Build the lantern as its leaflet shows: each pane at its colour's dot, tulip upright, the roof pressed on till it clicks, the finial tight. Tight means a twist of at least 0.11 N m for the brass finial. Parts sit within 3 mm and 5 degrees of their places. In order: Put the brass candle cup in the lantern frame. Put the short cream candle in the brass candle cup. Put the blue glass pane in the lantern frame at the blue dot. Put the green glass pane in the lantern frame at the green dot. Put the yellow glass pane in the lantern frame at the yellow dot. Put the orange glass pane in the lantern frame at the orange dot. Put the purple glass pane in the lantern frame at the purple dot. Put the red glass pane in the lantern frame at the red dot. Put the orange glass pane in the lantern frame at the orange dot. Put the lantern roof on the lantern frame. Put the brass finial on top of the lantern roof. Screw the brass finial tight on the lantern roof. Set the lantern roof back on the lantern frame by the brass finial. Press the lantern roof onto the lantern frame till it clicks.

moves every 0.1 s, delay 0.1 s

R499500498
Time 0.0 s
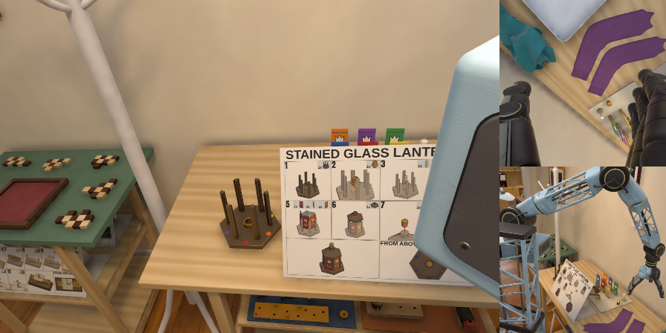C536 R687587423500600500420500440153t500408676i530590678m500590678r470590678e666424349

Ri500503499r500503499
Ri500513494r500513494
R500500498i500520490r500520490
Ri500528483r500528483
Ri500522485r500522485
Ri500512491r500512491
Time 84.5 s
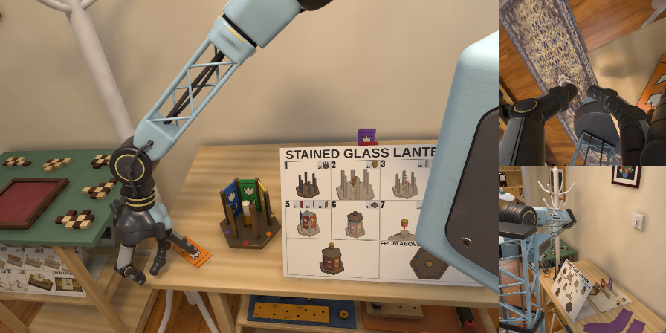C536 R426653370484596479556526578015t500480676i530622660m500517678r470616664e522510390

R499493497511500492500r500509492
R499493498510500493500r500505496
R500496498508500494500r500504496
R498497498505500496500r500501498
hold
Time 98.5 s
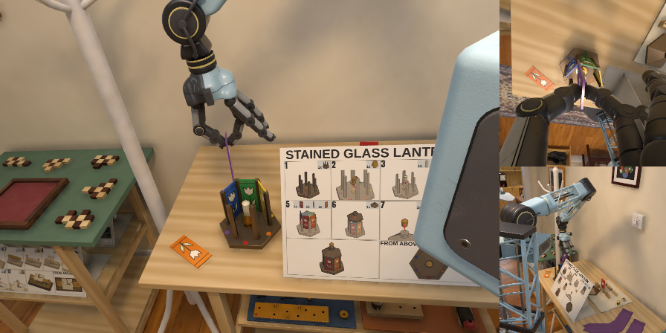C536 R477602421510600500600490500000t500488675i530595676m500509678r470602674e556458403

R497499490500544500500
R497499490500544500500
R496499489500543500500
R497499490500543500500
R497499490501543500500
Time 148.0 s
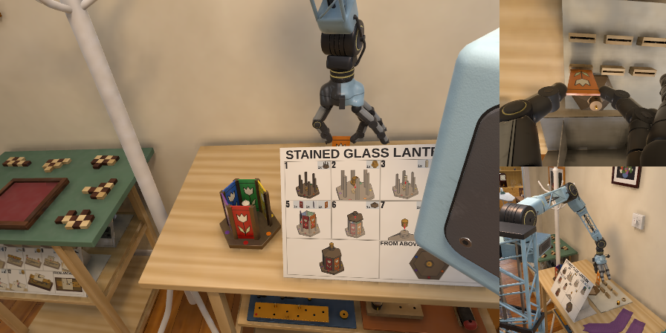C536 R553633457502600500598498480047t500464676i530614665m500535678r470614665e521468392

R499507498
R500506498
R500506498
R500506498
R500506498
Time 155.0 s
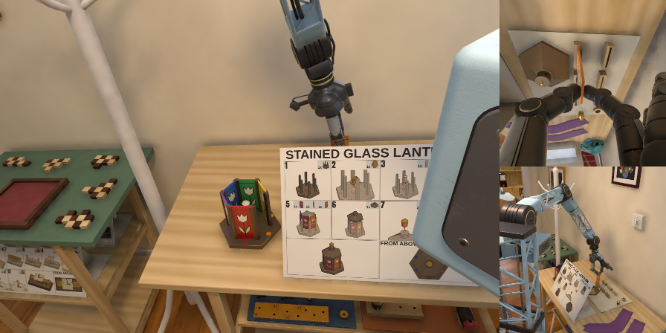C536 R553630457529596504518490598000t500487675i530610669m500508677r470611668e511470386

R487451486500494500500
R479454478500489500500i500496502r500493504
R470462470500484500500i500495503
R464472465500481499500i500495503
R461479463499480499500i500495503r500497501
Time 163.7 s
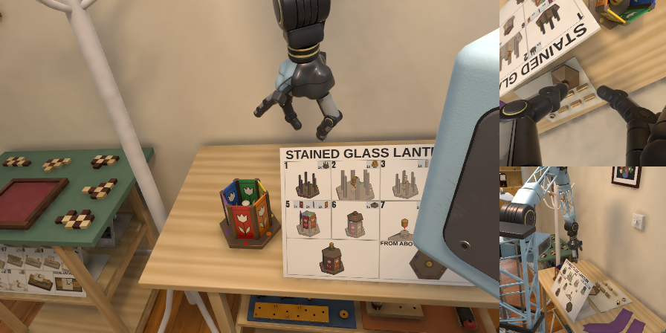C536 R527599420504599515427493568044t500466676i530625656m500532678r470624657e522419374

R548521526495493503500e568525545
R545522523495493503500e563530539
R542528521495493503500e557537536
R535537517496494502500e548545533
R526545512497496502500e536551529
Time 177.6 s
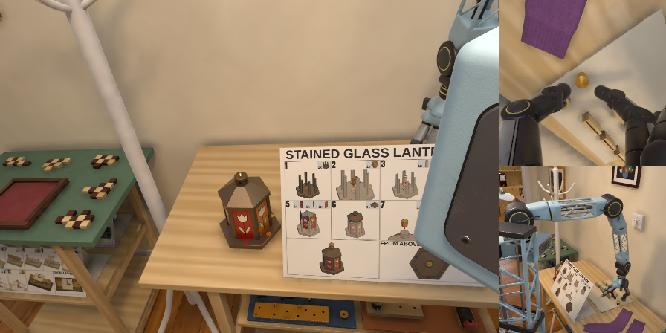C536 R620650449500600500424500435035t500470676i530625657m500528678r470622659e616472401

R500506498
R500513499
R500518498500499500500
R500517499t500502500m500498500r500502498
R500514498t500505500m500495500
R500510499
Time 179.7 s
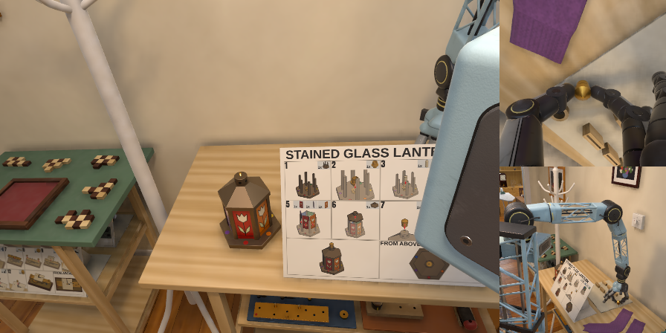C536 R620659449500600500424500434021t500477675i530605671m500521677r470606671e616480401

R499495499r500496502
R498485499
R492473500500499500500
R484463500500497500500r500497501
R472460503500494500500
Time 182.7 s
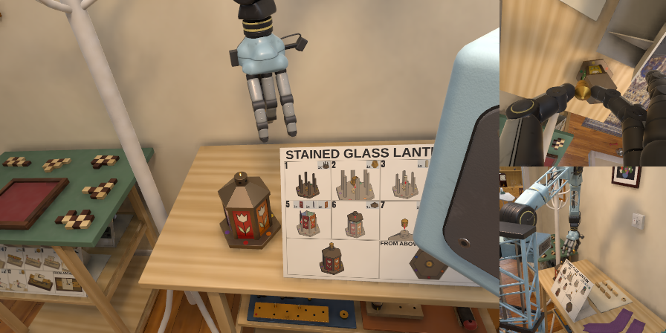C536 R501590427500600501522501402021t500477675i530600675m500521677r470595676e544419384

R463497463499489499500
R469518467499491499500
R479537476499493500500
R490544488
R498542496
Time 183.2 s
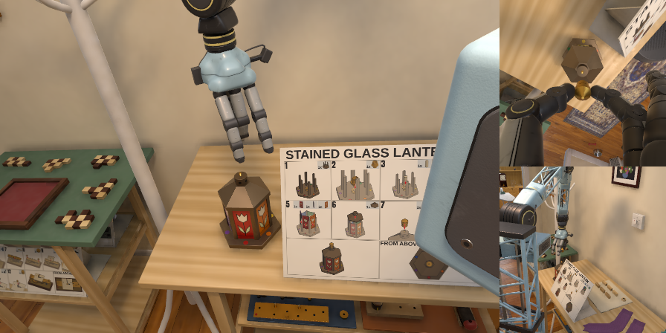C536 R484593410500600500540500408021t500477675i530600675m500521677r470595676e529420379

R500536499
R499527499501500500500
R499519498
R499511497
hold
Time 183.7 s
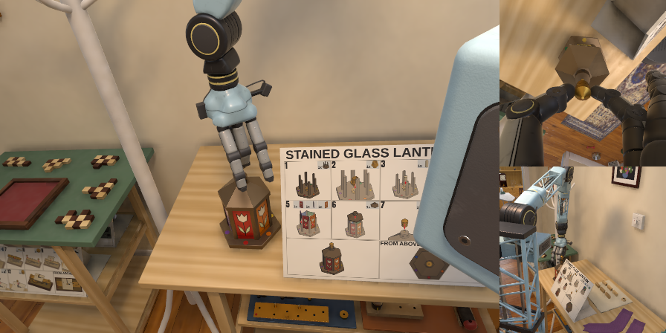C536 R483609410500600500540500408021t500477675i530600675m500521677r470595676e523433383

R500501499
hold
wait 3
R500501498
hold
R500501497
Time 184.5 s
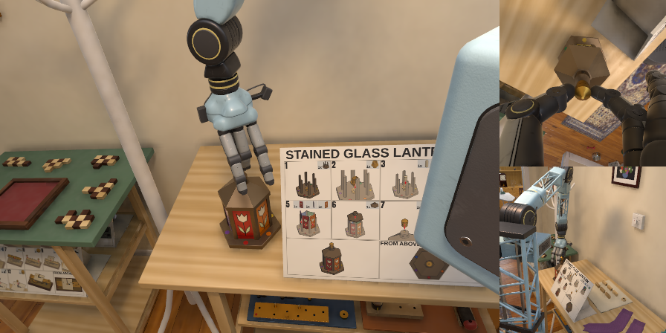C536 R484610410500600500540500408021t500477675i530600675m500521677r470595676e522434383

hold
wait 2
R500501498
R499503499
R499505499
R499505499
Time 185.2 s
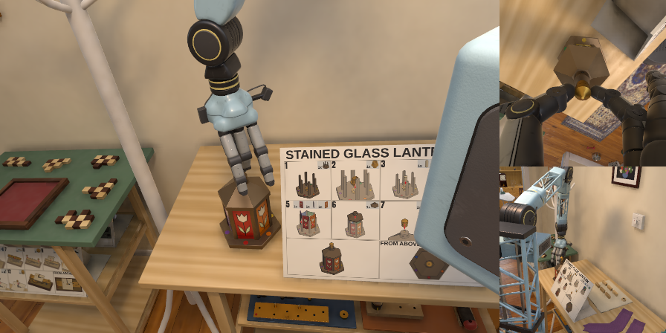C536 R484611410500600500540500408021t500477675i530600675m500521677r470595676e522435383

R499505498
R499505498
R500505498
R500505498
R500504498
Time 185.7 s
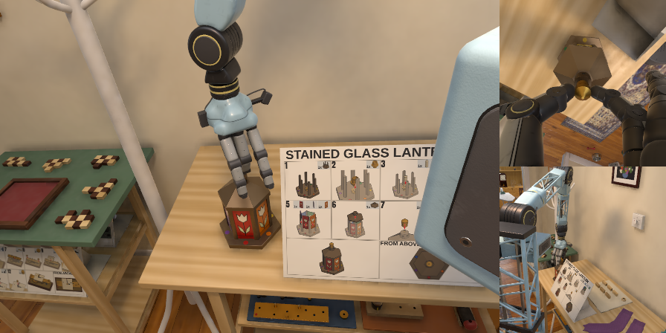C536 R483613410500600500540500408021t500477675i530600675m500521677r470595676e521437383

hold
hold
hold
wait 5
R500500497500511500500
R499501496500524500500
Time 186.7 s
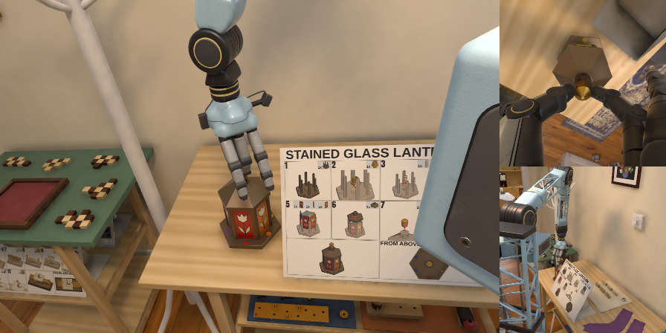C536 R483614410500600500540500409021t500477675i530600675m500521677r470595676e521438384

R499501496500538500500
R499501496501547500500
R499501496500553500500
R499501497500555500500
R499501498500555500500
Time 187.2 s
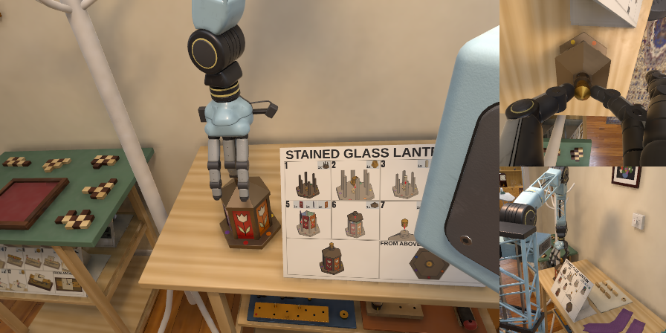C536 R483614410500600500474500403021t500476675i530600675m500520677r470595676e514436379

R499500498500555500500
R498501498500555500500
R498501498500555500500e490506495
R499501498500555500500
R499501498500555500500
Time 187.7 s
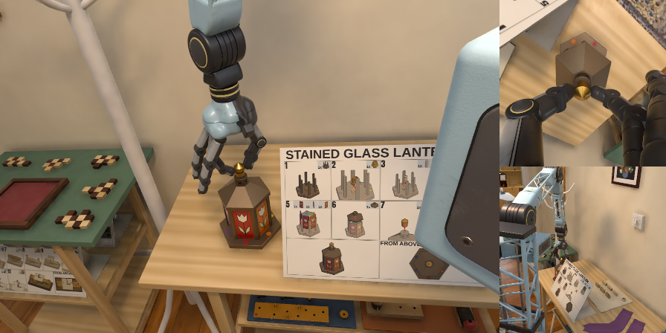C536 R483614410500600500405500468021t500476675i530600675m500520677r470595676e505436372

R499501498500555500500
R499501498500555500500
R499501498500556500500
R499501498500556500500
R500500498500555500500
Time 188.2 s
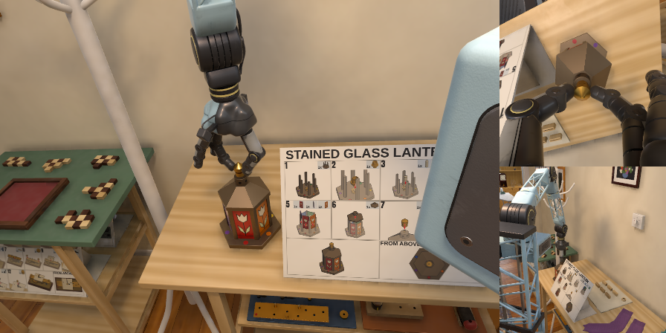C536 R483614410500600500422500562021t500476675i530600675m500520677r470595676e497437365

R500500498500555500500
R500500498500555500500e484513489
R500500498500555500500
R500500498500554500500
R501501498500553500500
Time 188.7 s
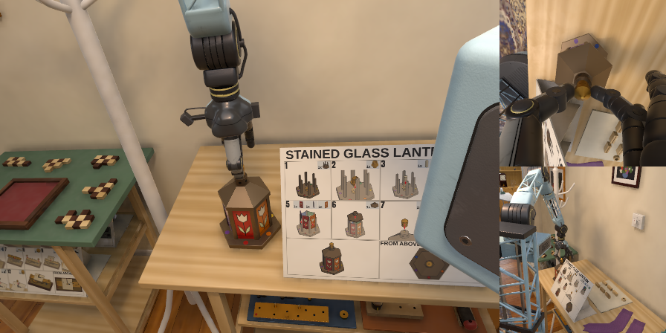C536 R483614410500600500509500600021t500476675i530600675m500521677r470595676e487440356

R501501498500551500500
R501501497500550500500t500507498m500490497
R500501497500543499500t500503499m500496499e488517491
R500501497500534499500t500499500m500501500
R500501497500520500500
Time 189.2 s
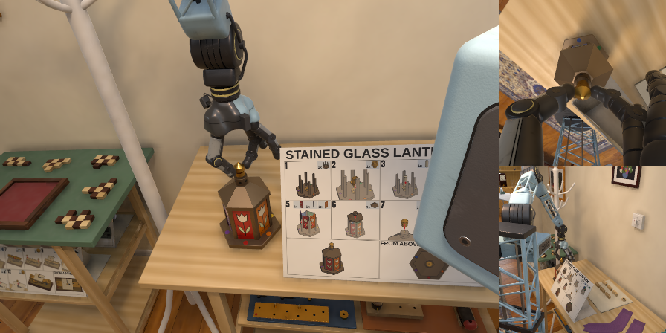C536 R483615410500600500583500556022t500476675i530600675m500521677r470595676e478445347

Rt500499500
Rt500498500m500500499
Rt500497500i500502499m500502500r500502499
Rt500495500m500504500
Rt500497500
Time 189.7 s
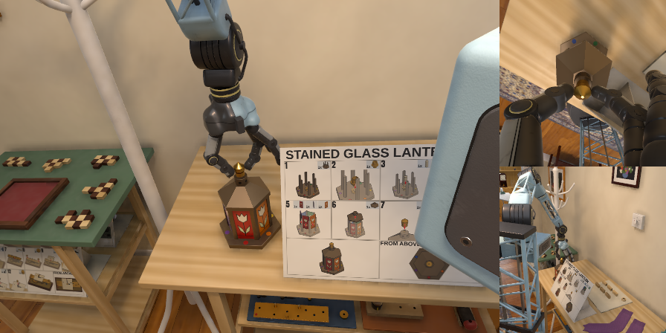C536 R483615410500600500591501540026t500474675i530600675m500523677r470595676e477446345

R500500499501496500500t500498500i500512492r500513493
R500500499501486500500t500499500i500514491m500502500r500516491e506504512
R500500499500473500500i500514490r500521487
R499500499500461500500t500499501i500513490m500501501r500513491
R499500499500453500500i500510492r500509493
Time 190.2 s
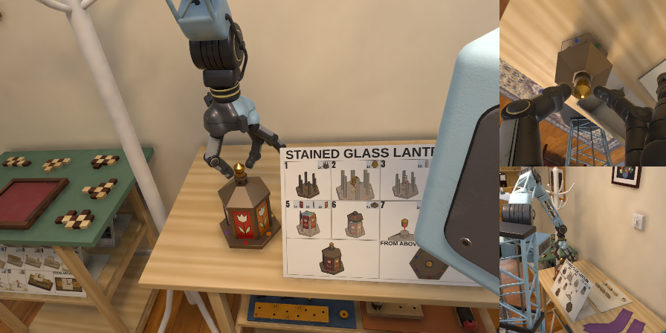C536 R483615410500600500582500557033t500471675i530614666m500527677r470611667e478445346

R500500499500449500500i500507494r500507495
R500500498500448500500i500504497r500506496
R499500499500446500500
R498500499500445500500r500501499
R499501499500445500500e523500527
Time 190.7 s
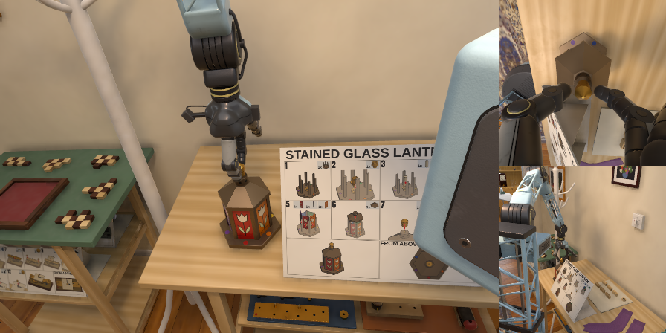C536 R483614410500600500507500600035t500470676i530625657m500528678r470624657e487440356

R499500498500445500500
R499500497500445500500r500503497
R499500497500445500500
R500501498500445500500
R500501498500445500500
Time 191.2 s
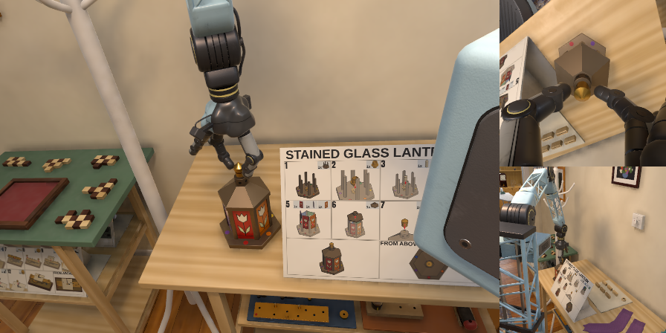C536 R483614410500600500420500560035t500470676i530625657m500528678r470622660e496437365

R499501497500445500500
R499500497500445500500
R500500498500445500500
R500500499500445500500
R500500498500445500500e525505522
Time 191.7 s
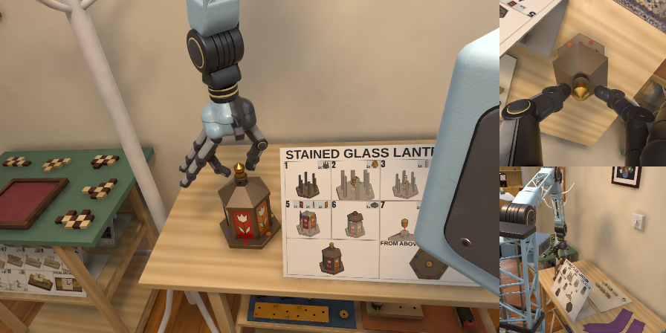C536 R483614410500600500406500466035t500470676i530625657m500528678r470622659e505436372

R500500498501445500500
R500501497501445500500
R501501498500446500500t500502500m500498500r500503498
R501500499500447500500t500504499m500495499r500502498
R500500499500450500500t500502500m500498500r500502498
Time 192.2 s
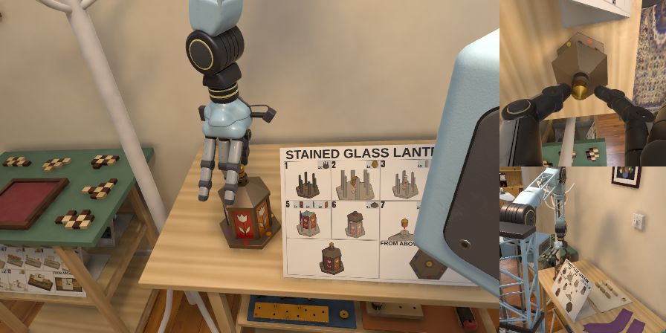C536 R483615409500600500477500403034t500470676i530625657m500528678r470623659e513436378

R500501498500459500500t500505500m500496500
R500501498500470500500t500505500m500495500
R500501498500484500500t500501500
Rm500495500
R500500497500500500500t500501500m500499500
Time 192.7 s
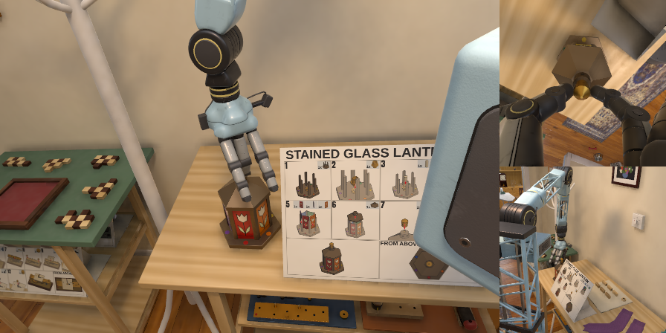C536 R483614410500600500540500408024t500474676i530625657m500521678r470624657e520438383

Rt500506498i500499501m500495498r500498501
Rt500509497i500496504m500491496r500494505
R500501498500507500500t500511496i500492507m500488495r500493506
R499501497500518500500i500491507m500489496r500492506
R499501497500532500500i500492506r500492506
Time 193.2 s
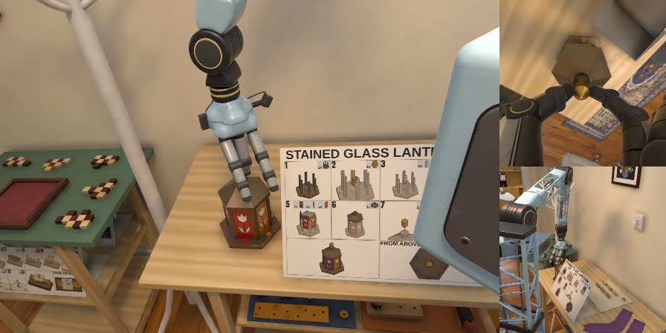C536 R483614410500600500538500407021t500475676i530621660m500519677r470620661e520438383

R499500497500544500500t500510497i500492506r500492506
R499500497500551500500i500492505r500492505
R499501497500554500500i500492505r500492505e490503495
R499501497500555499500i500493504r500492505
R499501497500556499500i500493504r500492505
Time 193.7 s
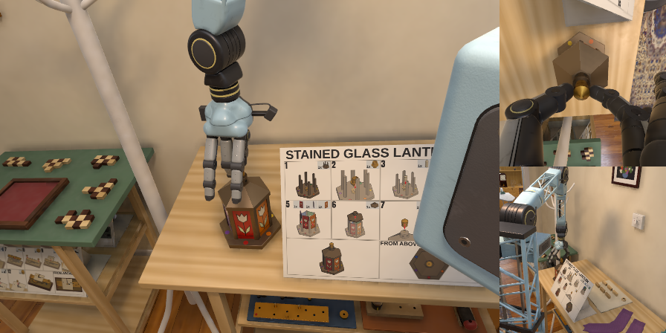C536 R483615410499600500463500407021t500475676i530607670m500519677r470607670e513436378

R499501497500556499500i500493504r500492504
R500500497500555500500
R500501497500555500500i500496502r500495502
R500501497500555500500
R500501497500556500500
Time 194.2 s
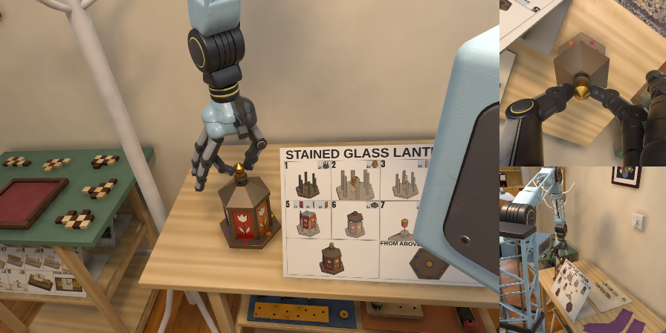C536 R483615410500600500402500479021t500475676i530599675m500519677r470597675e504436371

R500501497500556500500i500498501m500488496r500498501
R499501497500556499500
R499501498500555499500
R500501498500555500500e486510491
R500501498500555500500
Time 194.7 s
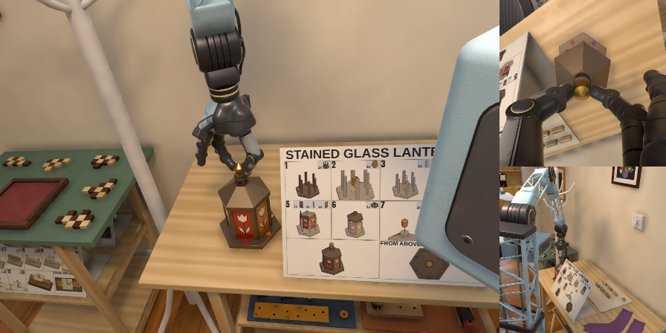C536 R483615410500600500429500571021t500476676i530597676m500520678r470595676e495438364

R500501498500556500500
R500501498500556500500
R500501498500555500500
R500501498500553500500
R500501497500552500500
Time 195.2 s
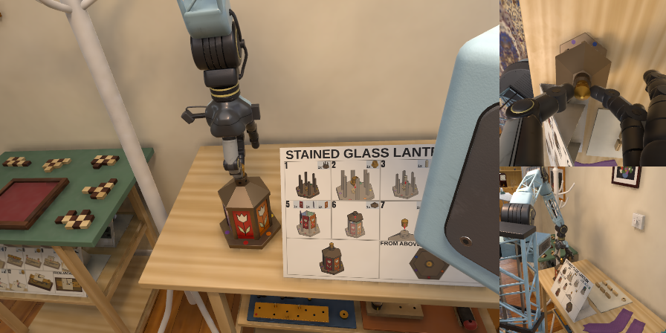C536 R483615410500600500520500598021t500476676i530597676m500520678r470595676e485441355

R500501497500551500500e486518489
R500501497500546500500t500505499m500493498
R500501497500537499500t500501500m500499500
R500501497500526500500t500499500m500501500
R500501497500513500500
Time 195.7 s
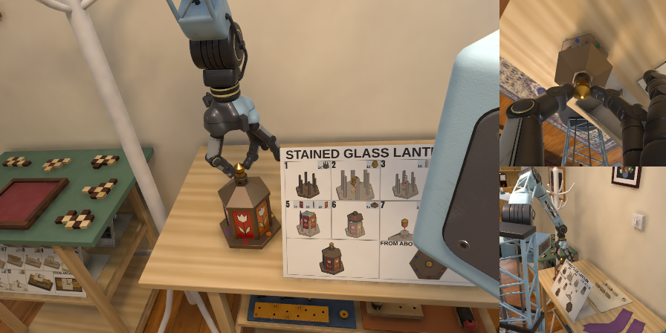C536 R483615410500600500586500550022t500476676i530597676m500521678r470595676e477446345

Rt500498500
Rm500500499
Rt500495500m500504500
Rt500495500i500514492m500506500r500515492
Ri500520488r500517491
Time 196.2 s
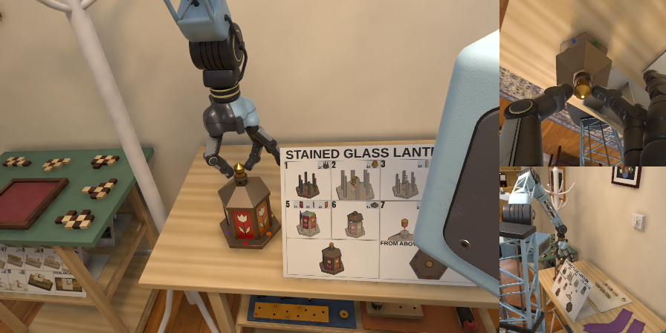C536 R483615410500600500592500540029t500472676i530597676m500524678r470595676e476447344

R500501499501498500500t500498500i500520487r500520488
R500500499501490500500i500513490m500501500r500516489
R500500498500478500500i500509492r500512490
R499500499500465500500i500506494r500508493
R499501499500456500500i500504496e516498524
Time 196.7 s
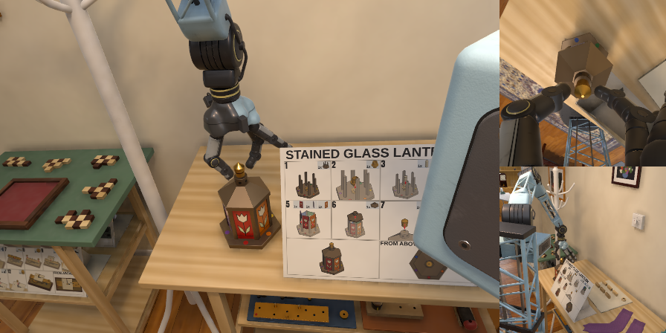C536 R484615410500600500581500558036t500470676i530621660m500528678r470621660e477446346

R499500499500451500500r500503497
R499499498500448500500
R499499498500446500500i500501500r500503497
R499500499500445500500r500503497
R499500499500445500500r500503497
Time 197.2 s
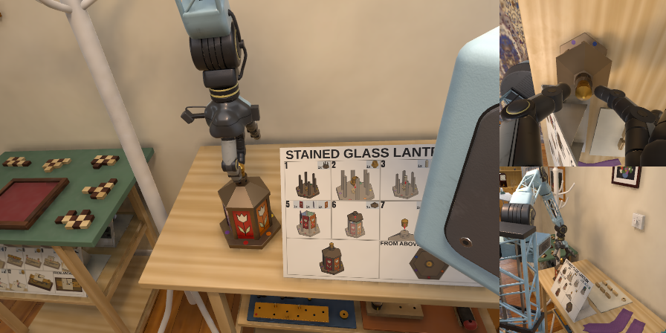C536 R483615410500600500504500600036t500470676i530625656m500528678r470618662e485441354

R499500499500445500500r500506494
R499500498500445500500
R500500499500445500500
R500501498500445500500e523502524
R499501498500445500500
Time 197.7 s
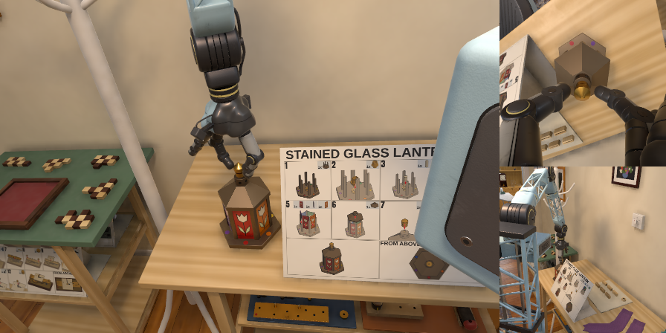C536 R483614410500600500419500558036t500470676i530625657m500528678r470619662e496437364

R499501496500445499500
R500500498500445500500
R500501497500445500500
R501501498500446500500
R500501498500446500500
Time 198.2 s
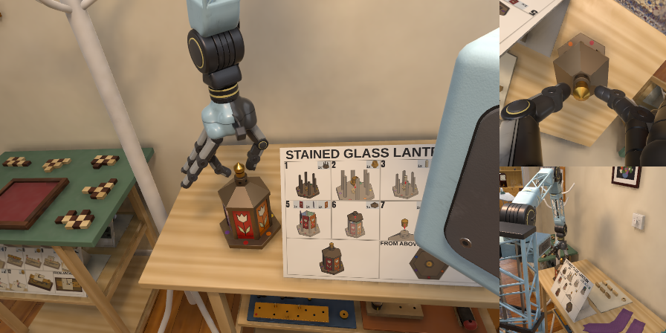C536 R483615410500600500407500464036t500470676i530625657m500528678r470619662e503436371

R500500498500445500500
R500500498500445500500
R501500498500445500500t500501500
R500501498500446500500m500499500e530507524
R500501498500448500500t500504499i500499501m500494499r500505496
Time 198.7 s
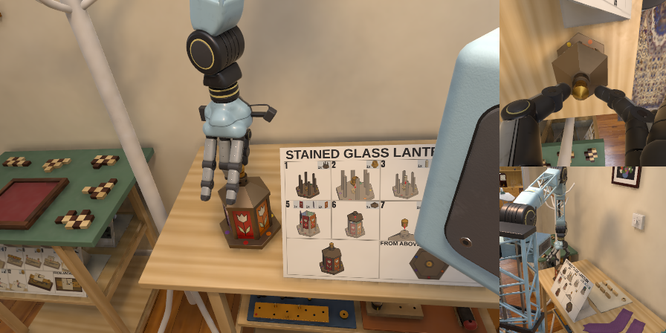C536 R483615410500600500479500402035t500470676i530625657m500528678r470619662e512436378

R500500498500455500500t500502500i500500499m500498500r500506495
R500500498500464500500t500505500m500496500
R500500498500478501500t500505500i500501499m500496500
Rt500499500m500496500
Rt500499500m500496500
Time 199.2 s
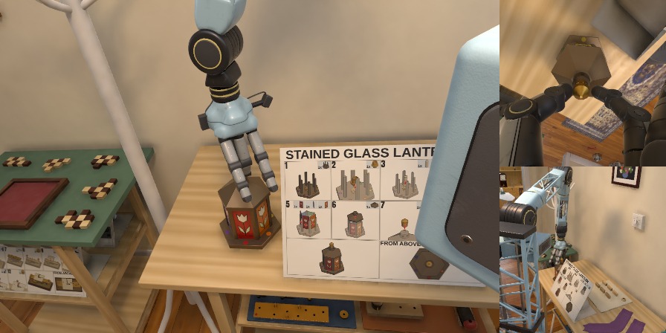C536 R483614410500600500541500409026t500474676i530621660m500523678r470624657e520437383

Rm500496501
Rm500496501
Rm500495500
R500501498501503500500t500502500m500497499
R499502498501513499500t500506499i500500499m500493497r500498501
R499502498500526499500t500509497i500496503m500488495r500494505
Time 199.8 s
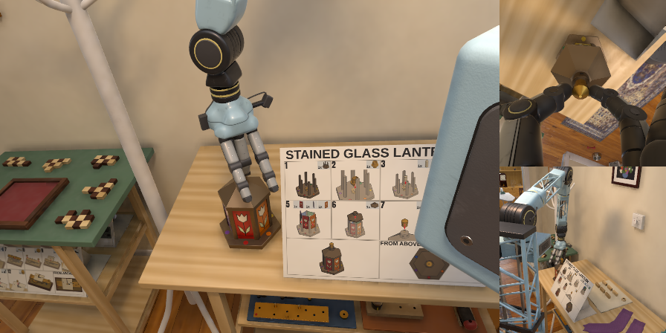C536 R483614409500600500539500408024t500472676i530623659m500519679r470624657e520437383

R499502499500539500500t500510497i500492506m500487495r500493506
R499501499500548500500t500510497i500493505m500486495r500492506
R499501498500554500500i500496503r500492506
R499501498500555500500i500499501r500492506e492504496
R500500498500555500500r500492505
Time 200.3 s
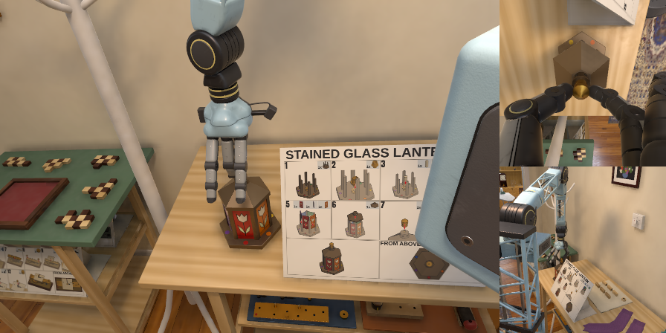C536 R483615410500600500471500404021t500474676i530608670m500518678r470614665e513437378

R500501498500555500500i500501499r500492505
R500501498500556499500r500492505
R501501498500555499500r500492504
R501501497500555500500i500497502
R501501497500555500500i500495503r500496502
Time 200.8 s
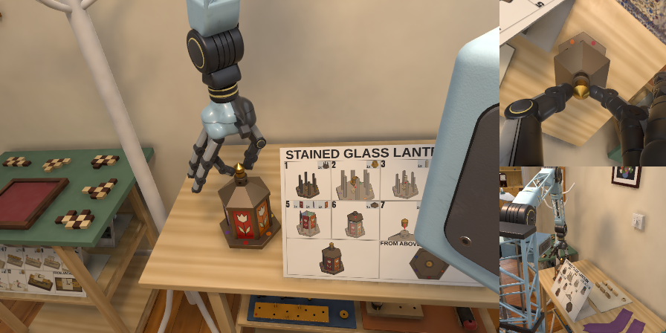C536 R482615410500600500404500472021t500474676i530608670m500518678r470603673e504437371

R501501497500555500500r500495502
R501501497500555499500
R501501497500555500500e487509492
R500501497500555500500i500498501
R500501496500555500500
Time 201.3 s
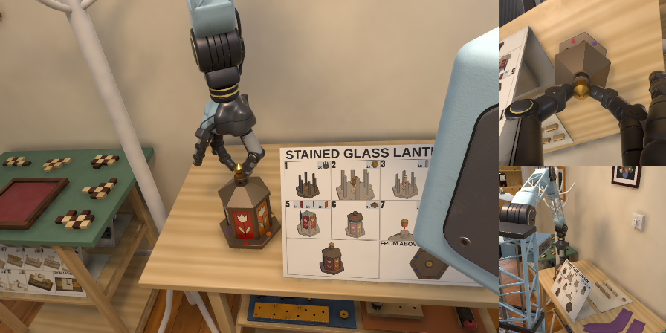C536 R483615411500600500424500565021t500475676i530603673m500518678r470595676e495438364

R500501496499555500500
R500501496499556500500i500498501
R500501496500555500500
R500501496500554499500
R499501496500553500500
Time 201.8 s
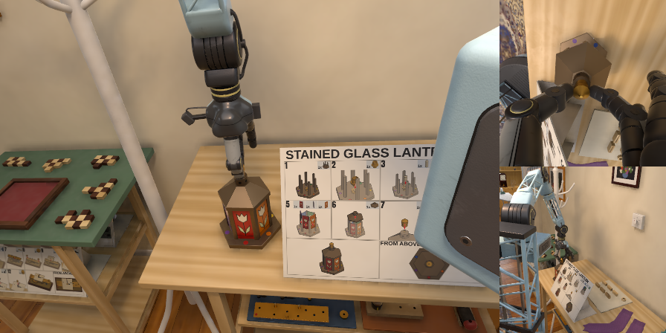C536 R484615411499600500513500599021t500475676i530601674m500519678r470595676e486441355

R499501496500551500500
R499501496500548500500t500506498i500499500m500489496e487517490
R499501496500541500500t500502500m500496499e489516492
R499501496500531500500t500499500i500501500m500501500e493515497
R499501497500517500500e499510504
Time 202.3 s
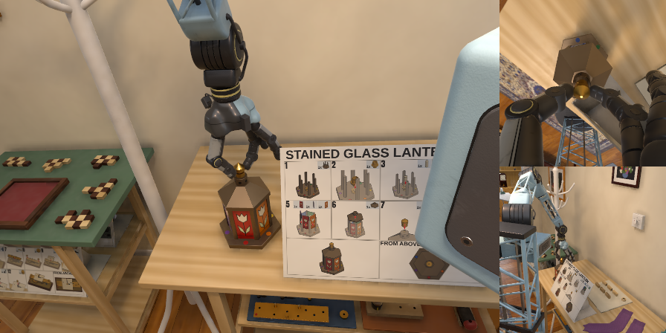C536 R484615410500600500584500554022t500475676i530599674m500519679r470595676e477446345

R500501498500506500500t500499500
R499501498t500498500i500499500m500500499
Rt500497500m500502500
Rt500494500i500508495m500508500r500510495
Ri500515491m500509499r500519489
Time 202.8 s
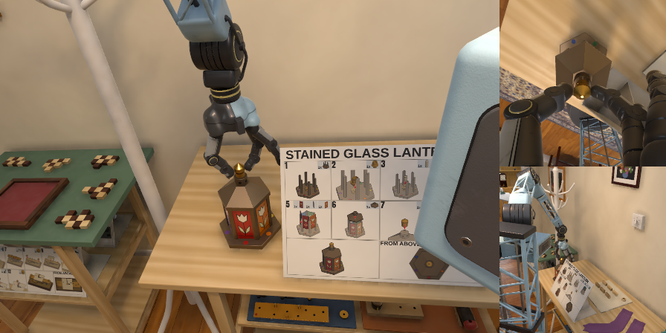C536 R483615410500600500592500540027t500473676i530600674m500522679r470595676e476447344

Rt500498500i500516490m500506499r500520488
R500500499500498500500i500512491m500501500r500518488
R500501499500489500500t500501500r500511492
R500501499500477500500i500505496r500508494
R500500499500464500500t500501500i500505496m500499500
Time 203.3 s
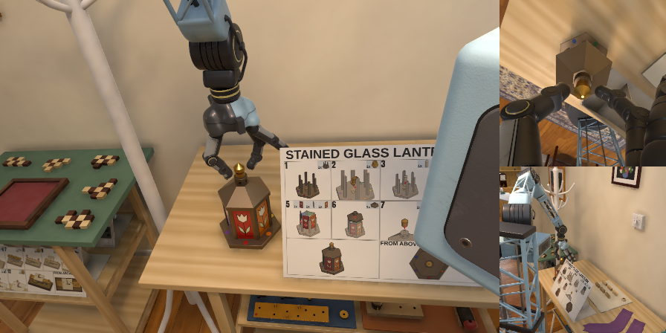C536 R483615410500600500589500546037t500469676i530616664m500529678r470620661e476447344

R500500499500455500500i500505496r500503498e518497526
R499500499500450500500i500505496
R499500499500448500500i500504496
R499500499500447500500r500502498
R500500499500446500500i500504496
